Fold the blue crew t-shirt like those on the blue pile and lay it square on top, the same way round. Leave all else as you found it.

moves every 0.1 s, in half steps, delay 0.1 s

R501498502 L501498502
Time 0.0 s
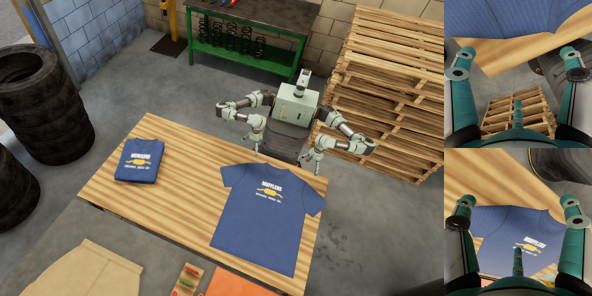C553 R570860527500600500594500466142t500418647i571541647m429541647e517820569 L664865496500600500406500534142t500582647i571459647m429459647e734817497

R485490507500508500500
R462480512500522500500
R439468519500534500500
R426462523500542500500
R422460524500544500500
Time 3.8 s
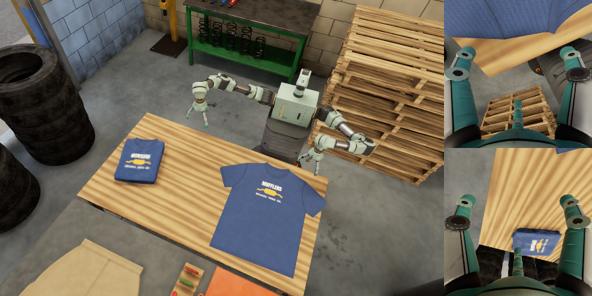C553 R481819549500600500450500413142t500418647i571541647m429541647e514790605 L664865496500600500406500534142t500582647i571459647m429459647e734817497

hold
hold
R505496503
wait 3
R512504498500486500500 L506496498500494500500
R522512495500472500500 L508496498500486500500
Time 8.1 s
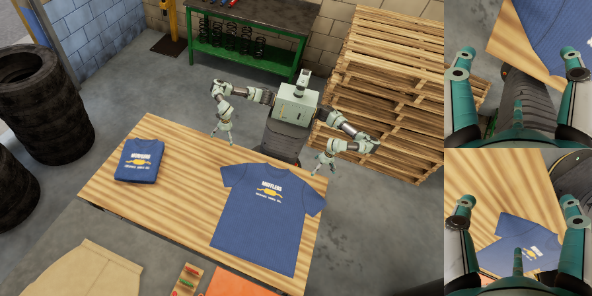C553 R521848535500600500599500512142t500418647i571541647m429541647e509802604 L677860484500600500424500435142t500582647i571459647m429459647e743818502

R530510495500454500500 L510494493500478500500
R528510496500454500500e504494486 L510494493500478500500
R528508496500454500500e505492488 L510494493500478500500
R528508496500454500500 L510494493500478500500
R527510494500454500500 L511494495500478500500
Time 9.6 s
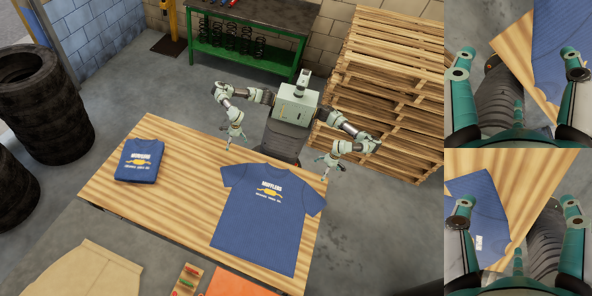C553 R538855531500600500544500590142t500418647i571541647m429541647e511801596 L682857479500600500461500408142t500582647i571459647m429459647e745818503

R520506498500468500500 L507496496500486500500
L506496498
R504500501500492500500
hold
hold
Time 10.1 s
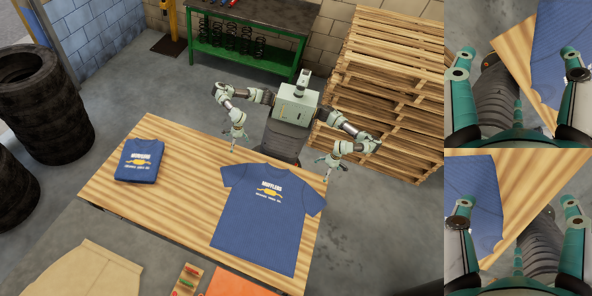C553 R540856531500600500534499594142t500418647i571541647m429541647e511801595 L683857479500600500466500406142t500582647i571459647m429459647e745818504

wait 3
L501496504
R499496503
hold
L501496504
hold
hold
B500502500
B499509500
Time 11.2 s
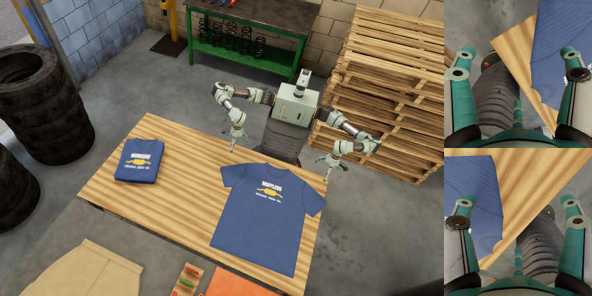C553 R540856531500600500534499594142t500418647i571541647m429541647e511801595 L683856479500600500466500406142t500582647i571459647m429459647e746818504

R503498503 B499520500
B499531500
B498540500
B497548500
B497555500
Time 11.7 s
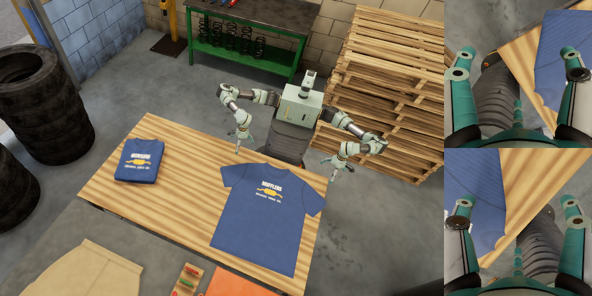C553 R554856527500600500534499594142t500418647i571541647m429541647e528800590 L697857475500600500466500406142t500582647i571459647m429459647e763818499

B497561500
B496565499
B496568499
B496569500
B497568500
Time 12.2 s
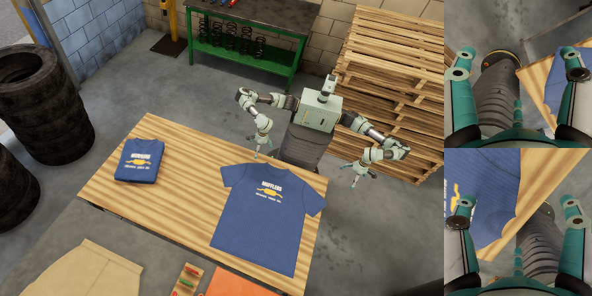C553 R586856517500600500534499594142t500418647i571541647m429541647e561801580 L729856465500600500465500406142t500582647i571459647m429459647e795818489

B497565500
B497561500
B497555500
B497548500
B498539500
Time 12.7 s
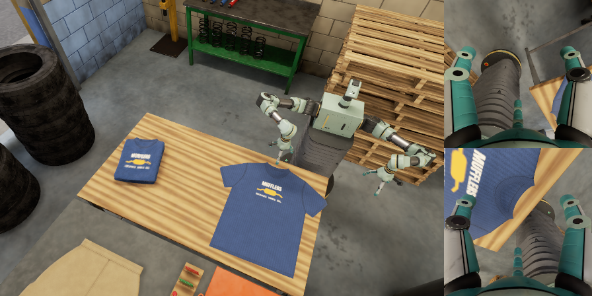C553 R618856507500600501534499594142t500418647i571541647m429541647e591801571 L761857455499600500465500406142t500582647i571459647m429459647e825818479

B498530500
B499520500
B500510500
B500504497
B500504492
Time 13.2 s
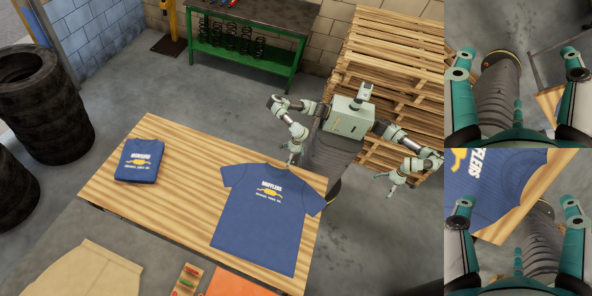C553 R629856504500600501534499594142t500418647i571541647m429541647e600801569 L772857452500600500465500406142t500582647i571459647m429459647e834818476

B500509485
B500514478
B500519471
B501523464
B501528458
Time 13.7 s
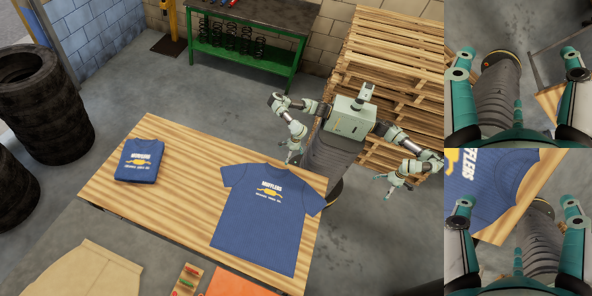C553 R629856510500600500541499591142t500418647i571541647m429541647e607801578 L768856447500600500458500409142t500582647i571459647m429459647e832818465

B501531452
B502535446
B503538440
B503541436
B502544432
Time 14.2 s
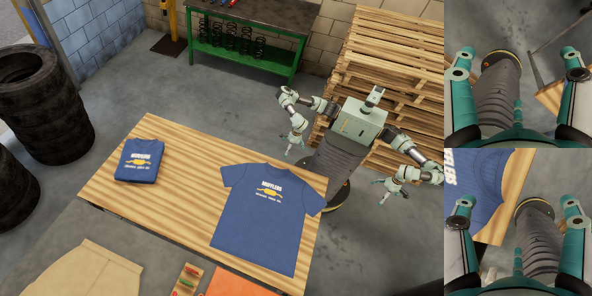C553 R634856525500600500558500581142t500418647i571541647m429541647e626801596 L757856436500600500441500419142t500582647i571459647m429459647e823818440

B503547427
B503550423
B504552420
B504553418
B504554416
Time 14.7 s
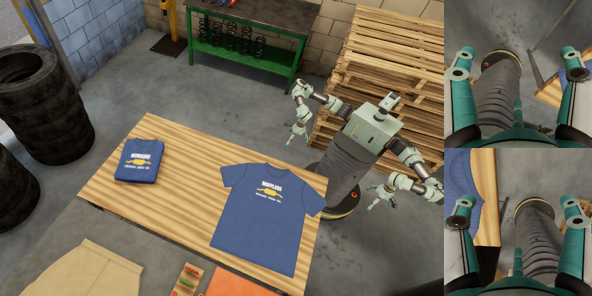C553 R645856543500600500579500562142t500418647i571541647m429541647e658801615 L739856424500600500421500438142t500582647i571459647m429459647e803818409

R500498500 B504555415
B505556414
B505556413
B504555414
B504554415
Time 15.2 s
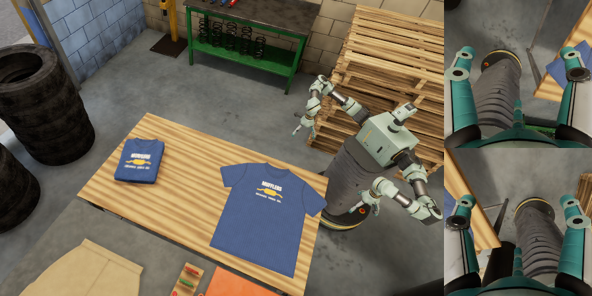C553 R666856561501600500595499531142t500418647i571541647m429541647e699801623 L713857416500600500405500469142t500582647i571459647m429459647e771818382

B504554416
B504553418
B504551421
B504549424
B503547428
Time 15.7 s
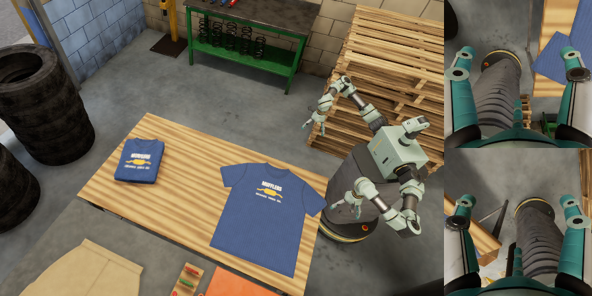C553 R688856569500600500600500502142t500418647i571541647m429541647e737801619 L690857417500600500400500499142t500582647i571459647m429459647e735818368

B502544432
B502541436
B502538441
B502534447
B502530453
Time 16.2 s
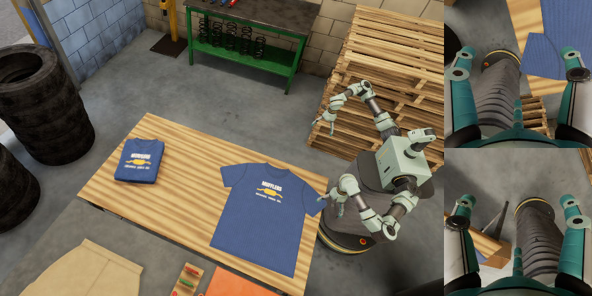C553 R705856571500600500598500479142t500418647i571541647m429541647e765801609 L673857423500600500402500522142t500582647i571459647m429459647e706818364

B501527459
B501523465
B500518472
B500513479
B500509486
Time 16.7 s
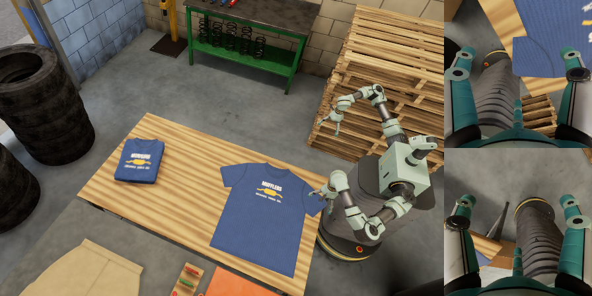C553 R715856571500600500594500467142t500418647i571541647m429541647e779801601 L664857427500600500406500533142t500582647i571459647m429459647e690818365

B500505492
hold
hold
hold
B501503500
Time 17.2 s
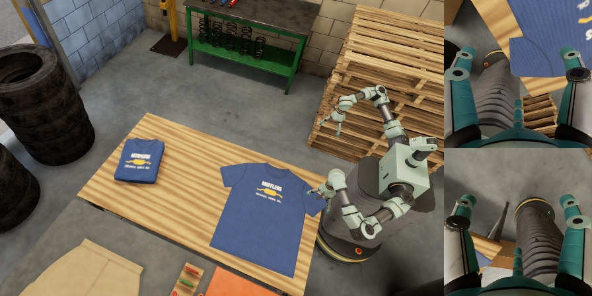C553 R716856571500600500594499466142t500418647i571541647m429541647e780801600 L664856428500600500406500535142t500582647i571459647m429459647e688818365

B503509500
B505518500
B507528500
B510537500
B513545500
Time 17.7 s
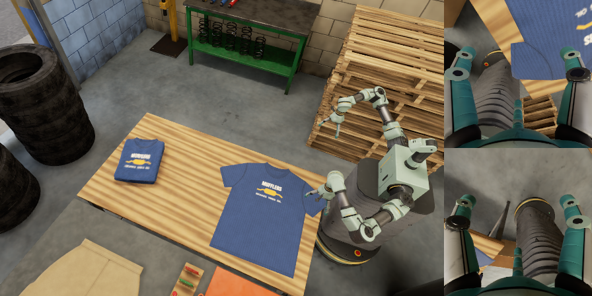C553 R711856564500600499594499466142t500418647i571541647m429541647e773800590 L658856421500600500406500535142t500582647i571459647m429459647e682818356

B515551500
B516557500
B517562500
B518565500
B519567501
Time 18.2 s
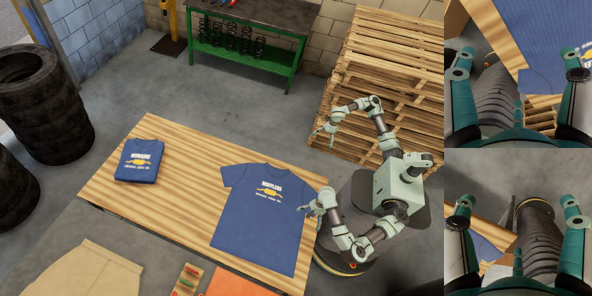C553 R691856536500600500594499466142t500418647i571541647m429541647e755801564 L638856393500600500406500535142t500582647i571459647m429459647e663818330

B519568501
B519568500
B518566500
B517562500
B516557500
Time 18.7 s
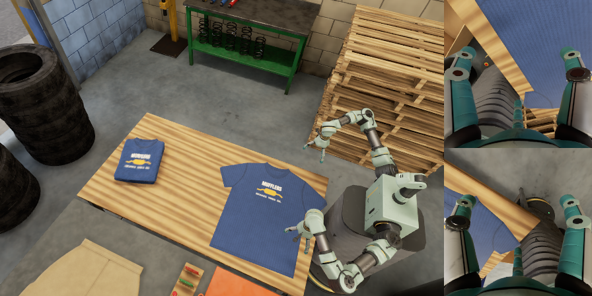C553 R669856505501600500594499466142t500418647i571541647m429541647e733801535 L616857363500600500406500535142t500582647i571459647m429459647e641818300

B514551500
B512545500
B511537500
B509529500
B505519501
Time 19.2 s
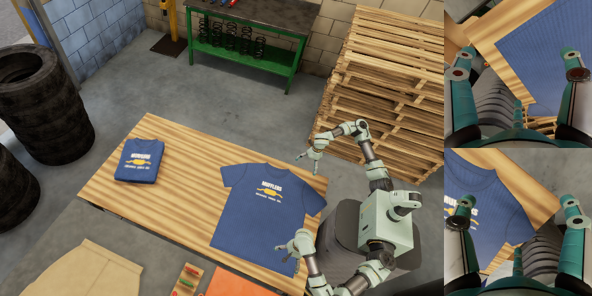C553 R655856486501600500594499466142t500418647i571541647m429541647e720801516 L603857344500600501406500535142t500582647i571459647m429459647e628818282

B502510500
hold
hold
hold
hold
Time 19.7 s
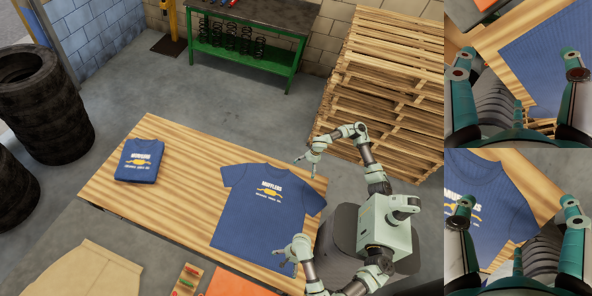C553 R654856485500600500594500466142t500418647i571541647m429541647e718801514 L602856342500600500406500535142t500582647i571459647m429459647e626818279

hold
hold
hold
hold
hold
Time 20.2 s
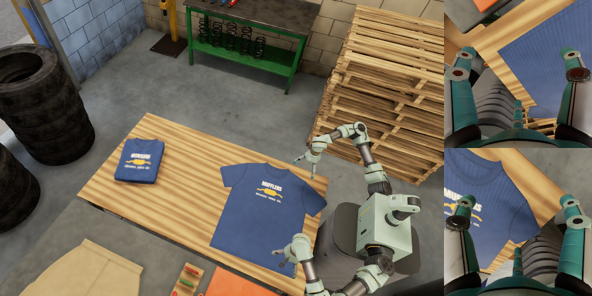C553 R654856485501600500594499466142t500418647i571541647m429541647e718801514 L602857342500600500406500535142t500582647i571459647m429459647e626818279

hold
R502502499t500501500i499500500m501500500 L502502499t500499500i499501500m501500500
R497520499t500509500i492496500m508496500 L498520501t500491500i492505500m508505500
R494542500t500512500i490494500m510494500 L494542500t500488500i490506500m510506500
R487560500t500511500i491494500m509494500 L490560501t500489500i490505500m510506500
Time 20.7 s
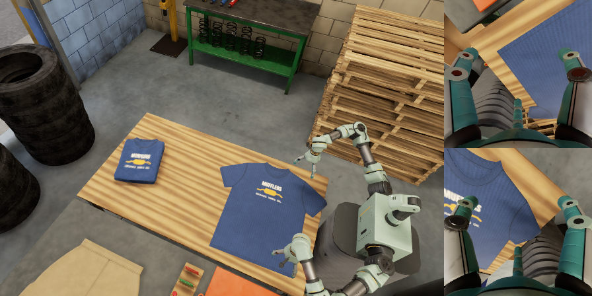C553 R654859485501600500594499466131t500427647i563537647m437537647e718802514 L601859342500600500406500535131t500574647i564464647m436463647e626819279

R485568500t500507499i491495499m509495499 L489570504t500492500i490505500m509505500
R485572498t500506500i491495500m509495500 L487572504t500494500i490505500m510506500
R485572498t500505500i491495500m509495500 L487572504t500495500i491506500m510505500
R485572498t500506500i490494500m510494500 L489570504t500495500i491506500m509505500
R485574498t500507500i490494500m510494500 L489570504t500493500i490506500m510506500
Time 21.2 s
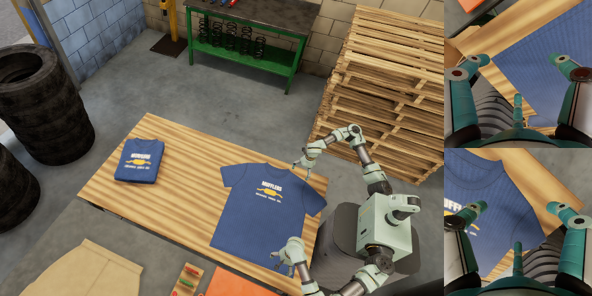C553 R650874485501600500594499466099t500439647i548528647m452528647e714809515 L598875343500600500406500535099t500562647i548473647m452472647e625827279

R485574498t500508500i490494500m510494500 L487570504t500492500i490506500m510506500
R485572500t500508500i490494500m510494500 L487570504t500491500i490506500m510506500
R485572500t500508500i490494500m510494500 L487572504t500492500i490506500m510506500
R485568500t500508500i490494500m510494500 L489568504t500492500i489506500m510506500
R489550499t500509500i495497500m505497500 L492548502t500492500i495503500m505503500
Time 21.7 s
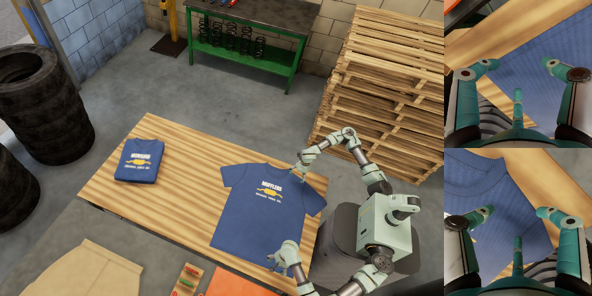C553 R647888485501600500594499466070t500450647i534520647m466520647e709817515 L595888344500600500406500535069t500550647i534481647m466480647e625835280

R494528500t500512500i495497500m505497500 L497526503t500489500i495503500m505503500
Rt500512500i496498500m504498500 Lt500488500
Rt500503500i495497499m505497499 Lt500497499i494503499m505503499
Rt500513496i481489493m519489493 Lt500486496i481511493m519511493
Rt500503499i497498499m503498499 L502498499t500495499i495503499m505503499
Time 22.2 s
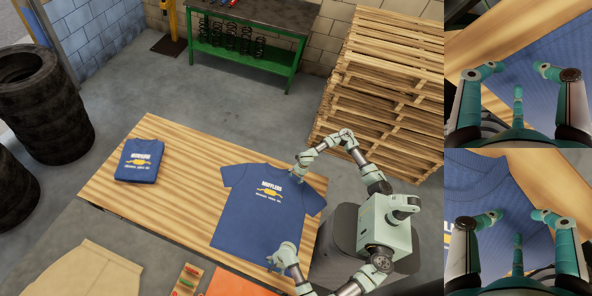C553 R646892485500600500594499466045t500464646i524514645m476514645e708819515 L595892344500600500406500535044t500536646i524486645m476486645e625837280

R502500499t500513497i488493496m512493496 L502500499t500485497i487507495m513508495
R502508499t500498502i509506503m491506503 L502508499t500503502i510494503m490494503
R502516499 L502516499t500504502
R502524499i510506503m490506503 L502524499
R502526499 L502526499
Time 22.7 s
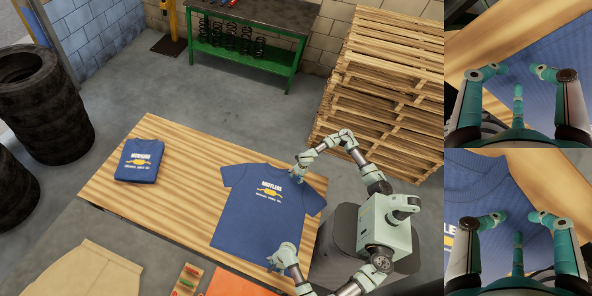C553 R646895485501600500594499466049t500467647i528516646m472516646e708820515 L595894344500600500406500535048t500532647i527484646m472484646e625838280

R502522499 L502522499
R504516499 L502516499
R504510499 L502510499
R502508499 L502508499
R502508499 L502508499
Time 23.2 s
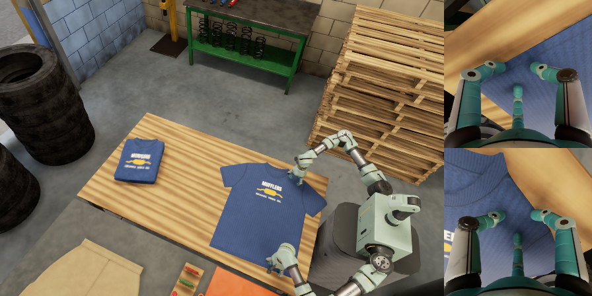C553 R646897485500600500594500466050t500467647i529517647m472516646e707822515 L595897344500600500406500535050t500533647i528484646m471483646e625840280

L502508499
R502504499 L502506499
hold
Lt500501500
Li501500501
hold
Rm499500501
Li501499501
hold
Rt500504500i496498500m503498500 Lt500496500i497501501m503502501
Rt500505500i496497500m504497500 L502504499t500495500i497502500m504502500
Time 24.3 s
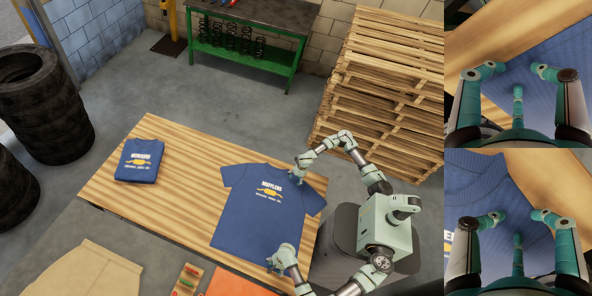C553 R646897485500600499594500466047t500469647i527516647m473516646e707822515 L595897344500600500406500535048t500531647i528484646m472484647e625840281

Rt500505500i496497500 Lt500495500i496502500
Rt500501500i499499500m501499500 Lt500496500i496502500m505503500
Rt500513495i483491493m517490493 Lt500494498i494504498m507504497
Rt500525488i470483482m530482482 Lt500481492i478513489m523514488
Rt500528485i467481477m534481477 Lt500472486i467519479m534520478
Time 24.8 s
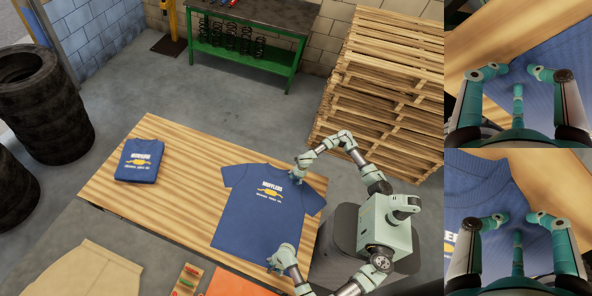C553 R646898485500600500594499466011t500484642i510506640m489506640e707822515 L595898344500600500406500535025t500521644i518490643m482490643e625840281

Rt500515494i483490490m517490490 L503500497t500480490i476514485m525514485
Rt500505499i493497498m508497498 Lt500493498i490505497m510504497
Rt500500502i499500502m502500502 Lt500499501i497500501m503500501
Rt500500501i500501502m501501502 Lt500500502i499499503m501498503
Rt500502502i499501503m501501503 Lt500499502
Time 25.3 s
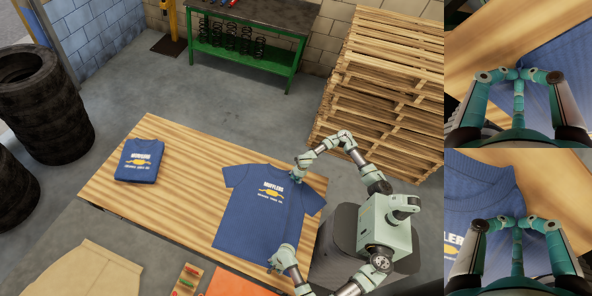C553 R646898485500600500594500466006t500487643i508504641m491504641e707822515 L595898344500600500406500535005t500512642i509496641m491496641e625840280

Rt500501502i500501503m500501503 Lt500499502i500499502m501499502
R502502499t500498502i503502503m497502503 L502500499t500502502i502498503m498498503
Rt500494502i507504503m494504503 Lt500507502i506496503m494496503
Rt500492503i508504503m492504503 Lt500509502i507496503m493496503
Rt500492502i507504502m493504502 Lt500508503i507496503m493496503
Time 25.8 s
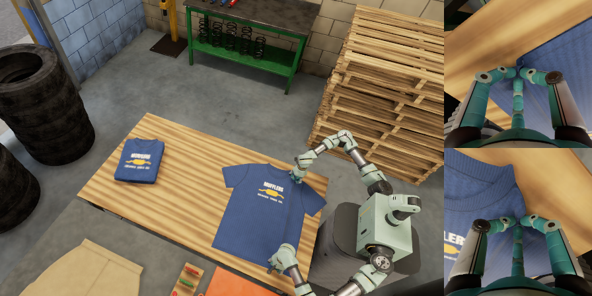C553 R646898485500600500594500466013t500485645i513508645m487507645e707822515 L595898344500600500406500535014t500515645i513493645m487493645e625840280

Rt500493502i507503502m493504502 L500504500t500507502i506496502m494496502
Rt500493502i506503502m494504502 Lt500506502i506496502m494496502
Lt500506502i505497502
Rt500495502i505503501m496503502 Lm495496502
Rt500499501i499500500m500500501 Lt500505502i505497502
Rt500505498i492496497m507496497 Lt500505502i505497503
Rt500510496i486492494m513493494 Lm496497502
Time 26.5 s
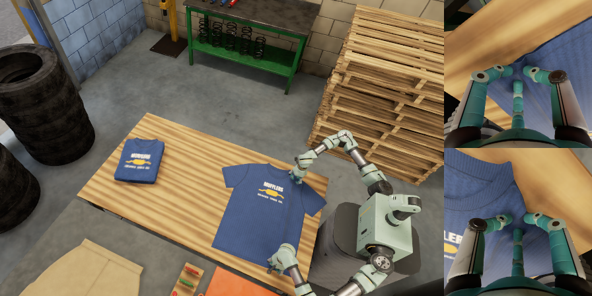C553 R646897485500600500594500466020t500482646i515509645m485509645e707822515 L595898344500600500406500535023t500519646i517490646m483490646e625840280

Rt500511496i486492493m513492493 Lt500501500i501500500m500500501
Rt500505499i493496497m506496497 Lt500495498i495504497m506504497
Rt500500501i499499500m502500500 Lt500492497i490506495m510506495
Rt500499501i500500501m500501501 Lt500492497i490506495m510506495
Rt500507497i491494495m510495495 Lt500487494i484509490m517509490
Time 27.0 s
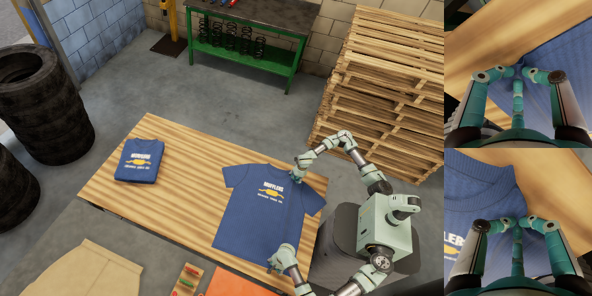C553 R646898485500600500594500466006t500488644i508505643m490505643e707822515 L595898344500600500406500535009t500513644i511494643m489494643e625841280

R502504499t500518490i478487483m523487483 Lt500479487i475514480m526515479
Rt500526483i470482472m531483472 L502502499t500476484i471516474m529516474
Rt500524484i471483474m530484474 L502502499i471516474
Rt500523485i472484476m528484476 Lt500477484
Rt500521486i473484477m527485478 L502504499
Ri474484478
R504504499t500520487i475485479m526486479
Rm525486480
Ri475485480
Rt500519488
